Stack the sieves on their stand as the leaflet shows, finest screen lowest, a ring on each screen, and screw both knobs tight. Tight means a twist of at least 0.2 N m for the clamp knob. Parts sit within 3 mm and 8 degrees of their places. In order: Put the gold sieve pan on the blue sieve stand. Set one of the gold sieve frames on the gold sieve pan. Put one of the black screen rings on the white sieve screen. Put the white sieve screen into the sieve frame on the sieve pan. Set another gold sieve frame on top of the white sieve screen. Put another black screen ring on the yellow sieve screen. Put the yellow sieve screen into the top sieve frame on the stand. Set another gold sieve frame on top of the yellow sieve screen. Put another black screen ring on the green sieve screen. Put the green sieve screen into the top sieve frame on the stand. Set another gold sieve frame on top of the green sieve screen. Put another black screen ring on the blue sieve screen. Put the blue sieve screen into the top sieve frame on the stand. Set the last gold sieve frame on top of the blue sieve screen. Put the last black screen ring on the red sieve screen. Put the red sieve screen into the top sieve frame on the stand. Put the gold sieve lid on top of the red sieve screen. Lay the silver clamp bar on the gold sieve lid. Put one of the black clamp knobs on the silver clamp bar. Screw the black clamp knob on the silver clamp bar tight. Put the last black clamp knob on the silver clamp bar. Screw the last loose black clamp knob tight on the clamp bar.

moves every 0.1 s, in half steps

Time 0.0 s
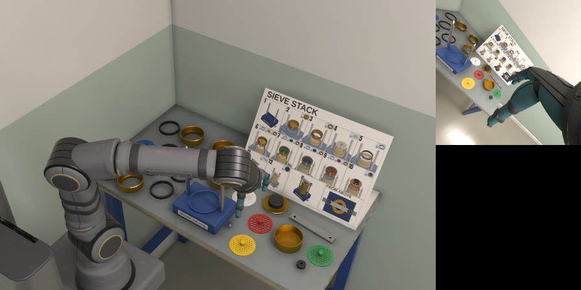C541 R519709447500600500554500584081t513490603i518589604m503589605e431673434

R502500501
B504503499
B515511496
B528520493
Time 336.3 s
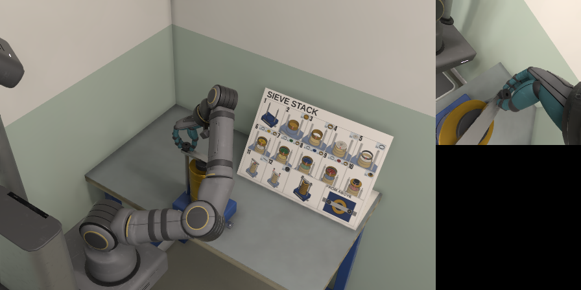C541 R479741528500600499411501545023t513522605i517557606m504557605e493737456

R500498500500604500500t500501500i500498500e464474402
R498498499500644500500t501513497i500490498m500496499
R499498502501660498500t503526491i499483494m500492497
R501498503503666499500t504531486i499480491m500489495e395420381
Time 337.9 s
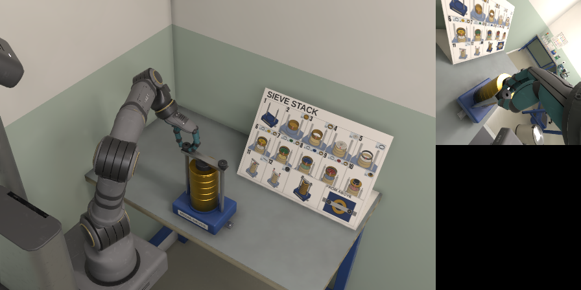C541 R480741529498600500587502451018t511523604i519553605m504554605e444690462

R499498497500572496500t505501500i495504500m499501500
R498498499499476497500t503500499i497503500m500502500e522502471
R500498500501398498500t501500499i498503500m500503500
R500498500500356500500t500495500i499505500m500506500e620538351
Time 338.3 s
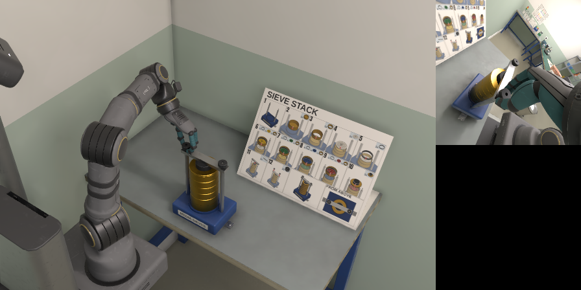C541 R480742528499600499579500439023t517521604i514558605m503556605e441689466

R499498502503340499500t497493500i501506500m500507500
R499498502503334499500t496493500i501504500
R499496502503334499500t497497500i503501500e620612363
R499496502503334499500i503500500
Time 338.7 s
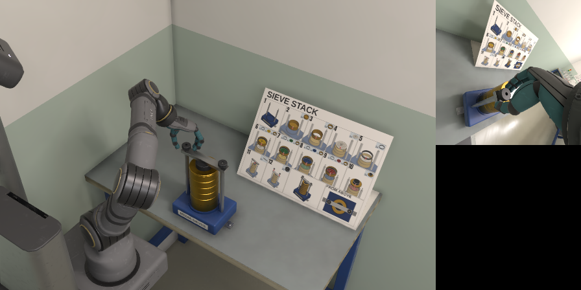C541 R479741529499600499598502519036t514515604i515563605m503563605e460701443

R500498500503334499500
R500498500503334499500
R503500499503332499500
R502500501503332499500t499500500
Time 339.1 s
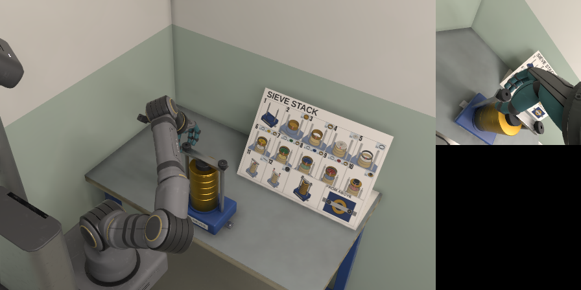C541 R479741528499600499549501587035t513515604i517563605m503563605e477723432

R503502499503332499500e594632558
R502502501503332499500
R502504501502332501500e560556593
R502504501500330500500t500502500i500498500m501498500e532494588
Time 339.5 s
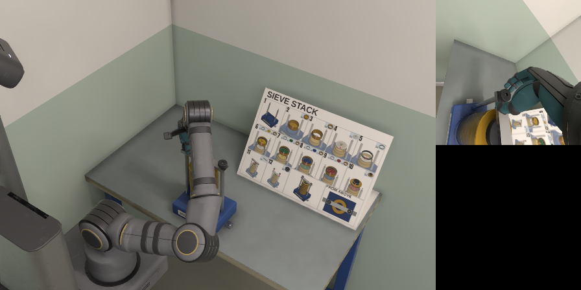C541 R479741528500600499464501593035t513515604i517563605m503563605e490740442

R502502501500330500500t500508500i500492500m501492500e509442583
R502498501502340501500t500512500i500489500m500489500e498424586
R503496502503382502500t500508499i500496499m500498500
R502496501503430502500t500499500i500499500m499500500
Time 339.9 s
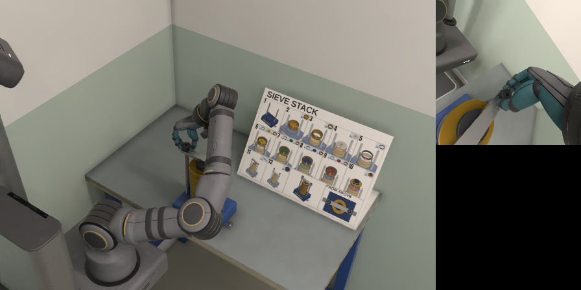C541 R479742528500600499407501536021t513522604i517556605m503556605e491732455

Rt500509498i500493498m500497499
Rt501520493i500484495m500492497
R502498501500496500500t501519494i500487496m501493498
Rt501519494i499487496m501494498
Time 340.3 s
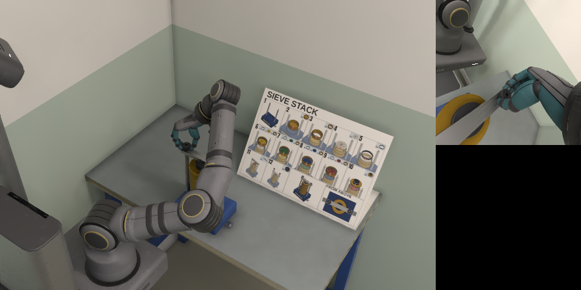C541 R479741528500600500403500523018t514524604i518554605m503555605e491731457

Rt501520493i499486495m501493498
hold
R499498502500508500500
R499498502500550500500
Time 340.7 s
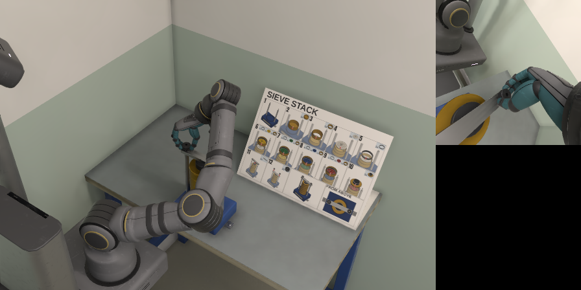C541 R479741528500600500403500525018t514524604i518554605m504555605e491731458

R499498502500596500500
R499498502500636500500
R499498502500656500500
R501498503500664500500t502522492m500493497
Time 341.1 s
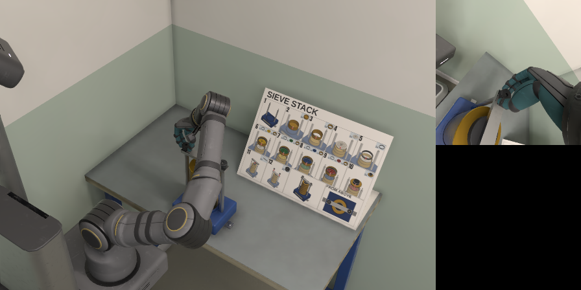C541 R479741528500600499439501580018t513524604i519554605m504555605e485726442

R501498503502666501500t502525490i498484494m500492496
R502498501503668499500t503528488i498482493m500490496
R502498501503668499500t504529487i499481492
R503500502503668499500t504528487e333396504
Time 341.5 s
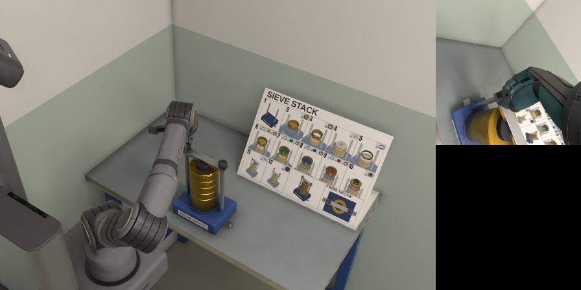C541 R479741528500600499512501599017t513525604i518554605m503555605e462711428

R503502502502666501500m501489495e378414537
R503502502500666500500t503526489e438432565
R503500502501668498500t504524489e482440590
R503500502502668497500t504523490i496483493m500490496e505446614
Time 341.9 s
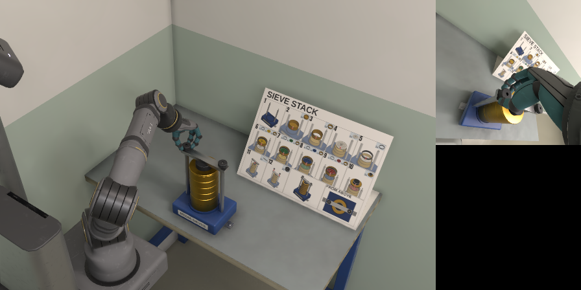C541 R479742529498600499589503546017t512525604i521553605m503555605e448699435

R504500500500670496500e511450634
R504500500499670494500e496454648
R504498498498670496500t503519493i498487495m501493497
R502498497496670495500t501507498i499496499m501498499
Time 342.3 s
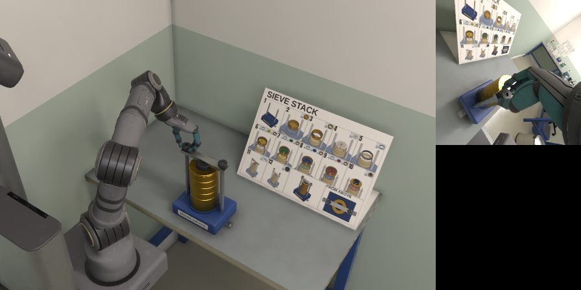C541 R480742529498600500592502461017t513524604i520553604m503554604e448692456

R499496497498654496500t500501500i501501500m500501500
R499496497499572494500t499500500i501502501m500502501
R498498499499476497500t500500499i501503500m500503500e529506469
R500498500500396500500t500499500i500503500m500503500
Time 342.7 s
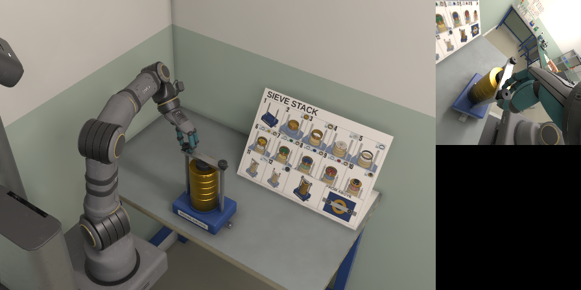C541 R480742529500600499573500432022t513521604i521556605m503556605e437689471

R500498500502354501500t500495500i500506500m500506500e631542349
R501496503503338499500t500493500i498507500
R499496502503334499500t500494500m500504500
R499496502503334499500t500497500i498503500m500502500
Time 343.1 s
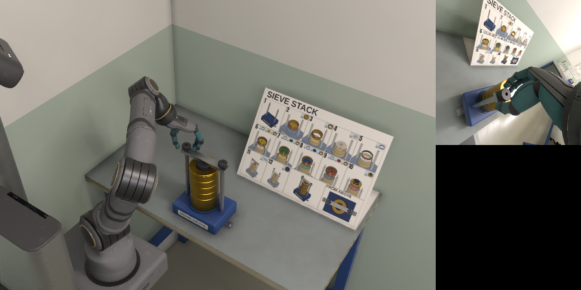C541 R479742529499600499600501508035t512515604i519563605m503562605e457697449

R500498500503334499500t500500501
R500498500503334499500
R500498500503334499500i499500500
R500500500503334499500
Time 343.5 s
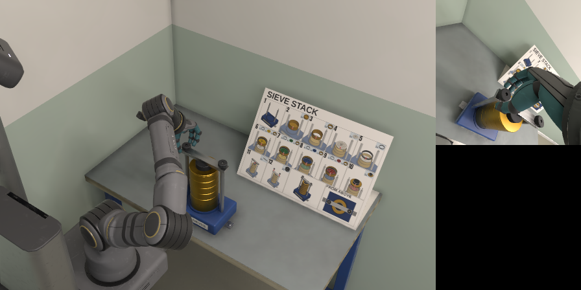C541 R479741529499600499558501581035t512515605i518563605m503563605e475718434

R502500501503332499500
R503502499503332499500
R504502500503332499500e577604585
R502504501502330501500e557554594
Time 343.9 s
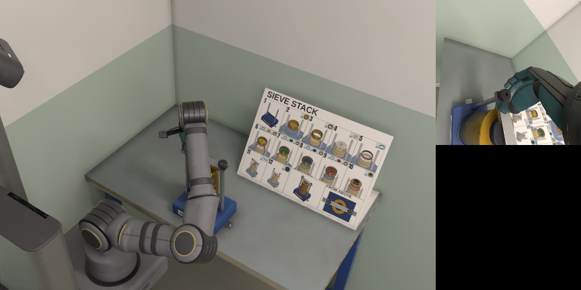C541 R479741528500600499475501597035t512516605i518563605m503563605e488738439

R502504501500330500500t500504500i500498501m500498501e533496591
R502500501500330500500t500509500i500492501m500493501e520466597
R502498501502348501500t500506499i500493500m500494500
R502496501503430502500t501510498i500493498
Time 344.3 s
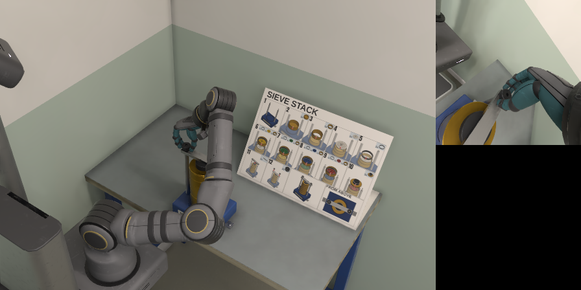C541 R479742528500600499411500545023t513522605i518557606m503557605e493738453

R501498503502526501500t500499500i500496500m500498500
R500498500501604498500t499502500i500497500m500499500e465476401
R500498500501644498500t500515496i499489497m500495498
R499498502501660498500t503527489i499482493m501491496
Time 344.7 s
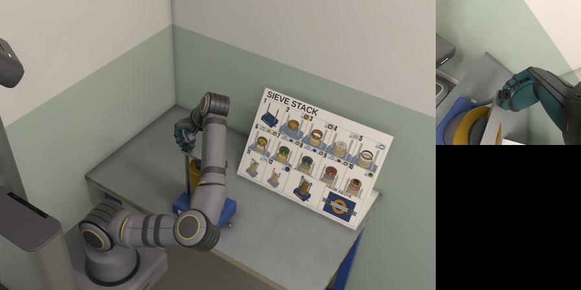C541 R479741528501600499439501579019t512524604i518555605m503555605e490734445

R501498503502666501500t504531486i499480491m501489496
R501498503503668499500i499480491e375398406
R501498503503668499500t504530486i499479491m500488496
R502500504503668499500
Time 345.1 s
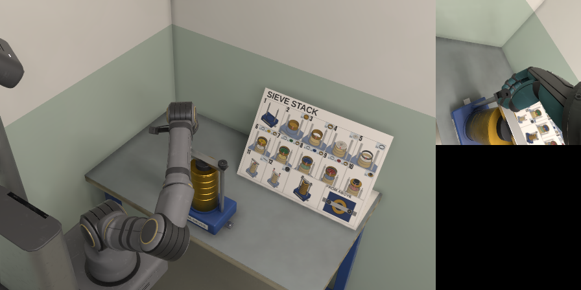C541 R479741528500600499522501598016t512525604i522553605m503555605e473720429

R502500504503668499500t505528487
R502502504503668499500t506526488i493483493e388384560
R505502503501668498500t506524490i492488495m501489495e442408594
R506502501501668498500t506521492i493489496e487430619
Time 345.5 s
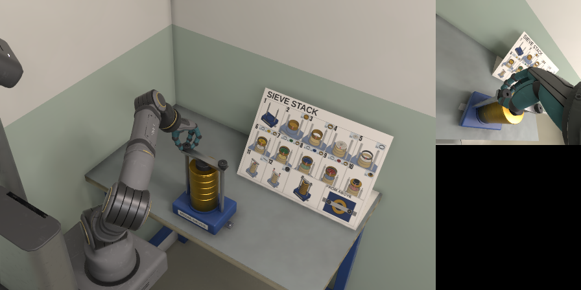C541 R479741529498600499589502546015t513526604i521552605m502555605e454702435

R507500500499668497500t505520493m502490496e484436636
R506500499500670496500t503519493i496487495m502492497
R504500498498670496500t501515495i497490496m501494498
R502500497498670496500t500506498i499497499m500498499
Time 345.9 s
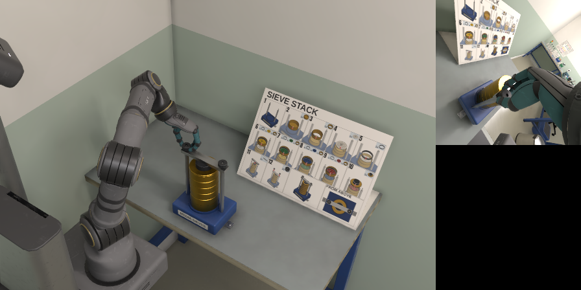C541 R480742529498600500592502460017t516524604i519553605m503554605e449692456

R500498496498652496500t498500500i501501500m499501500
R499498497499570497500t498500500i501502500m499502500
R498498499501476498500t498500500i501502500m500503500e526504469
R498498499502396501500t499499499i501502500m500503500
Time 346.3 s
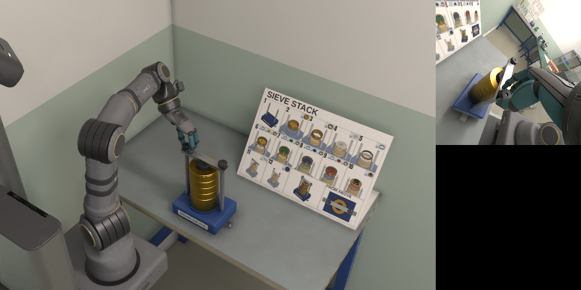C541 R480742529499600500573500432021t515522604i520555605m502557605e437689471

R498498499502356501500t499495499i500505500m500506500e628540346
R500498500503338499500t498492499i499508500m501506500
R499496502503334499500t498493500i498506500
R499496502501332498500t498497501
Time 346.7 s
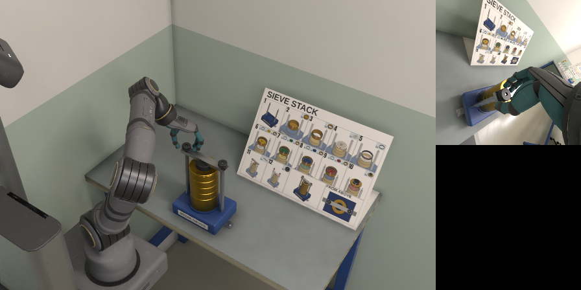C541 R479742529499600500600501508035t514515604i519562605m503563605e456697448

R499498502501334498500i498501500
R500498500501334498500
R500500500503334499500
R501500498503332499500
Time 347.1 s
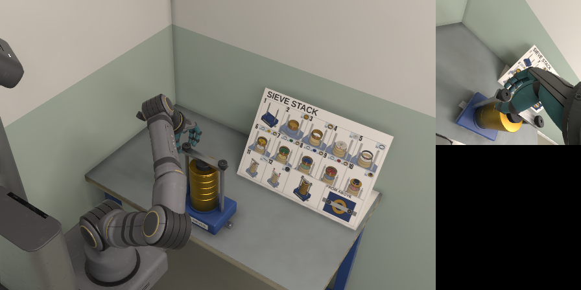C541 R479741528499600499558501581035t513515605i518563605m503563605e474717434

R503500499503332499500
R503500499503332499500m501500501
R503502502502332501500e578602586
R502504501502332501500e557550594
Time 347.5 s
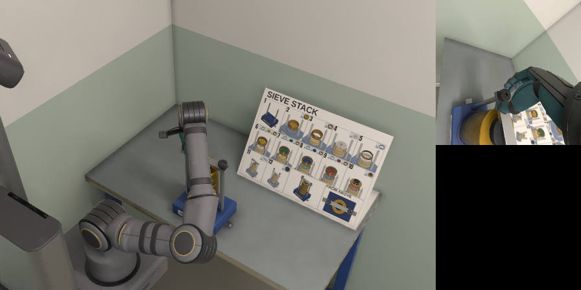C541 R479741528500600499475501597035t513515605i518563605m504563606e488738438

R502504501500330500500t500503500i500498500m500497500e533492591
R502502501500330500500t500509500i500492501m500492500e509442583
R502498501502340501500t500507500i500493501m500494500e495416584
R502496501503382502500t501509498i500495499m500496499e491430565
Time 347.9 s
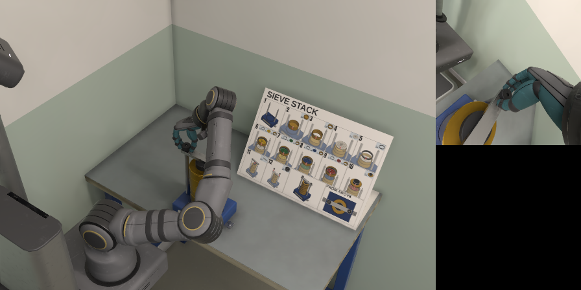C541 R479742528501600499410501543023t513522605i518557606m504557606e492734452

R502496501503430502500t500501500i500497500m500497500
Rt500505499i500494499m500497499
Rt500517495i499486496m500494498
R502498501500496500500t502529488i499479492m500490496
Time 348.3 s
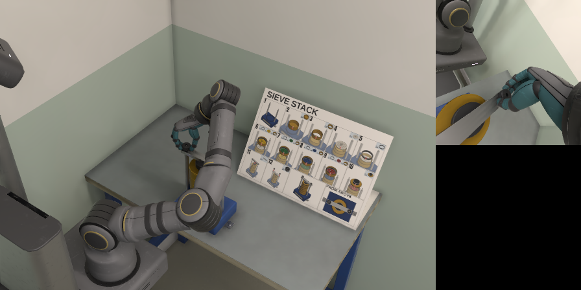C541 R479742528500600500403500523019t514523604i518554605m504555605e491729457

Rt502531486i499478491m500490496
R501498503t502531486i499478491m500489496
R500498504500508500500
R500498504500550500500t501529487i496481492m501488495
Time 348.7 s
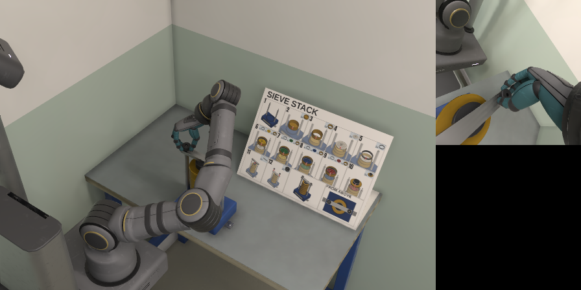C541 R480742528500600500403500524016t514525604i521551605m503555605e491729457

R500498504501598498500t501527489i496483493m501489496
R500498504501638498500t500524490i497485494m501491496
R501498506501658498500t499522491i500485494m501492497
R502498504502666501500t499520493i499487495m501493497
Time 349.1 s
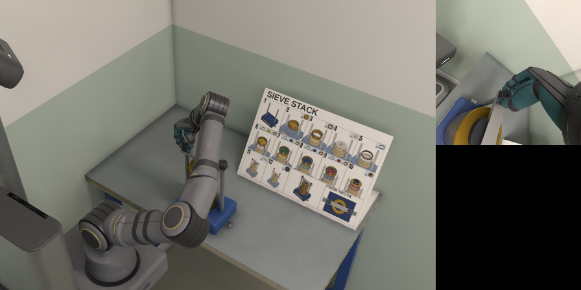C541 R479742528501600499439501579016t514525604i518553605m503555605e483724441

R504498505502668501500t498518493i499488495e360416399
R505498503502668501500t498517494i499488496
R505498503503670499500i499488496
R505500503503670499500t499518493i499486495m501491496e337402505
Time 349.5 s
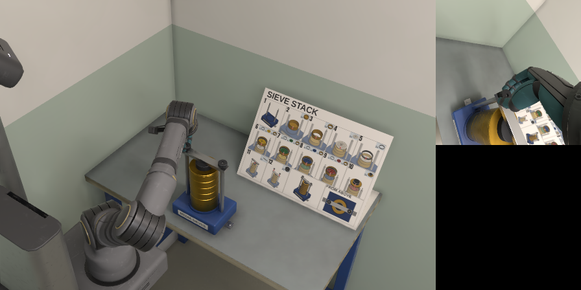C541 R478741529500600498522502598017t513525604i518554606m503556606e461710428

R506502501503670499500e385420534
R508502503503668499500t500519493i499484494m501489496e443438561
R507500500502670497500t500521492i499483494e481444587
R508500498500670496500t501523491i498482493m501488495e501446612
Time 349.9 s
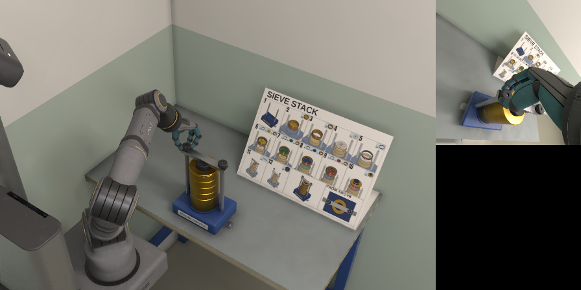C541 R479742529498600499588503546016t513526604i520552605m504556605e448699435

R507498497500672496500e505450632
R506498494499672494500e491454647
R504498493499672494500t500518494i498487495m500491497
R503498492497670493500t500507498i500496498m500497499
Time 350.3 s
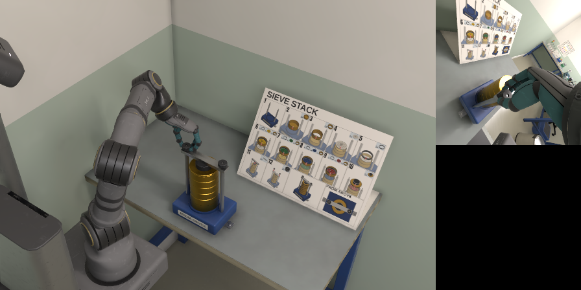C541 R480742530497600500592503461017t514525604i518552605m504555605e447691456

R500496493497656493500t499500500i501501500m500501500
R499496494499580494500t499500499i501501500m500502500
R498498496500492496500t498499499i500502500m500503500e513502487
R499498497501420498500t499499499i500502500m500503500
